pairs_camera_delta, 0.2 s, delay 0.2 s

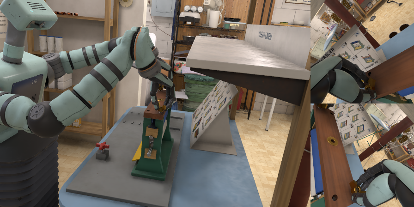R 17 8 806, -8 95 30, 89 -7 44, 13, tips 11 26 104, 17 53 106, 3 51 106. L 28 -70 1047, -8 95 31, -98 -1 -20, 16, tips 16 -21 105, 18 -50 105, 4 -50 104. Base. Camera 504, 8 -95 -30

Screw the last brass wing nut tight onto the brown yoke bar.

R: position x=+13 y=+0 z=+7 rotation rx=-0.1 ry=+0.0 rz=+0.0 grip=+25 thumb thumb_x=+2 thumb_y=-16 thumb_z=+0 index index_x=+0 index_y=+12 index_z=+0 middle middle_x=+0 middle_y=+14 middle_z=-1 | L: position x=+16 y=+1 z=+5 rotation rx=+0.0 ry=+0.0 rz=+0.1 grip=+48 thumb thumb_x=-6 thumb_y=+27 thumb_z=-3 index index_x=+0 index_y=-26 index_z=+0 middle middle_x=+0 middle_y=-26 middle_z=+0 | base forward=+0 left=+0 turn_left=+0.0
